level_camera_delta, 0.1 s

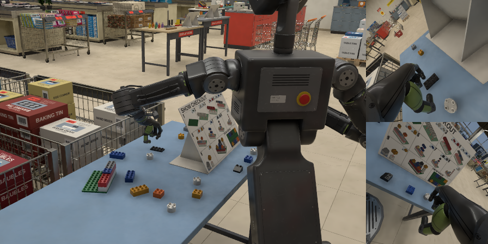R 412 649 1510, 0 100 0, -79 0 62, 26, tips 16 18 106, 16 76 108, 6 43 74, -10 40 67, -21 39 60. L -124 691 1580, 2 100 -3, -56 -2 -83, 27, tips 17 -18 107, 16 -76 108, 6 -43 74, -10 -40 66, -22 -40 59. Base. Camera 748, 1 35 94, 100 -2 0

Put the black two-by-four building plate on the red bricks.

R500500500500500500501t501499500i500500500m500500500r500500500l499501499 L520519530502482502499t500500500i500500500m500500500r500500500l500500500 B500500500
